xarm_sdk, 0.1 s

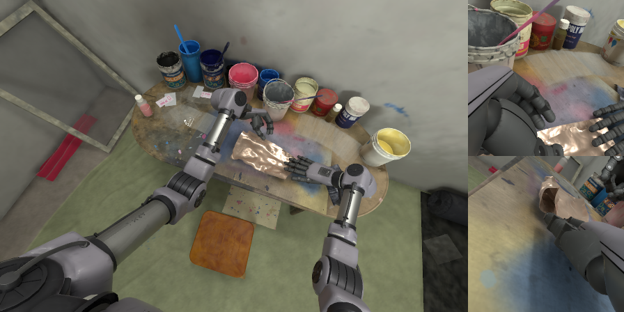R 567 -142 476, 5 20 -98, 13 97 21, 29, tips 56 104 75, 30 143 97, 5 153 102, -20 145 98, -45 124 84. L 628 74 611, -34 -64 -69, -94 29 20, 27, tips 15 -26 124, 22 -67 126, 5 -68 125, -11 -40 66, -27 -38 59. Base. Camera 216 25 1248, 39 18 -91, 42 -91 0
right.set_servo_cartesian([567.3, -141.6, 475.5, 167.9, 1.1, 171.9])
right.set_gripper_position(259)
right.move_thumb(55.7, 103.8, 74.6)
right.move_index(30.3, 143.0, 97.0)
right.move_middle(5.0, 153.1, 102.5)
right.move_ring(-20.1, 144.6, 97.9)
right.move_little(-44.6, 123.6, 83.8)
left.set_servo_cartesian([628.5, 74.3, 611.2, 163.8, -44.1, -95.6])
left.set_gripper_position(236)
left.move_thumb(15.0, -25.9, 124.2)
left.move_index(22.3, -67.4, 125.6)
left.move_middle(5.0, -67.8, 125.2)
left.move_ring(-11.3, -39.8, 66.3)
left.move_little(-27.1, -38.0, 59.5)
base.move(0.0, 0.0, 0.0)

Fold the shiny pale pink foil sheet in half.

right.set_servo_cartesian([564.6, -133.7, 467.9, 170.7, 0.5, 172.1])
right.set_gripper_position(127)
right.move_thumb(55.9, 104.1, 74.7)
right.move_index(30.3, 142.5, 97.1)
right.move_middle(5.0, 133.9, 119.2)
right.move_ring(-20.0, 144.0, 98.2)
right.move_little(-44.2, 123.8, 84.2)
left.set_servo_cartesian([627.0, 75.2, 610.7, 163.7, -44.1, -95.6])
left.set_gripper_position(235)
left.move_thumb(14.9, -25.7, 124.2)
left.move_index(22.5, -68.2, 125.7)
left.move_middle(5.0, -67.9, 125.4)
left.move_ring(-11.5, -40.3, 65.7)
left.move_little(-26.7, -38.0, 58.8)
base.move(0.0, -4.7, -0.4)
